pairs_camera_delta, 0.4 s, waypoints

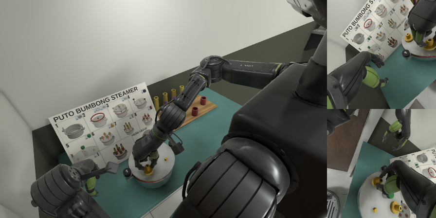R -58 205 593, 5 78 62, -96 20 -17, 8, tips 17 31 124, 15 64 125, 7 45 70, -9 40 63, -21 40 56. L -217 239 521, 5 78 62, 35 57 -75, 41, tips 15 -19 124, 23 -75 125, 6 -75 125, -10 -40 66, -22 -39 60. Base. Camera 1470, -6 -78 -62

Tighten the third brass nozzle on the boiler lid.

R: position x=+0 y=+1 z=-1 grip=-6 thumb thumb_x=-15 thumb_y=+5 thumb_z=+0 index index_x=+13 index_y=-5 index_z=+0 middle middle_x=+0 middle_y=+0 middle_z=-1 ring ring_x=+0 ring_y=+0 ring_z=+0 little little_x=+0 little_y=+1 little_z=+0 | L: position x=+0 y=+0 z=+0 grip=+1 thumb thumb_x=+0 thumb_y=+0 thumb_z=+0 index index_x=+0 index_y=+1 index_z=+0 middle middle_x=+0 middle_y=+0 middle_z=+0 ring ring_x=+0 ring_y=+0 ring_z=+0 little little_x=+0 little_y=+1 little_z=+0 | base forward=+0 left=+0 turn_left=+0.0
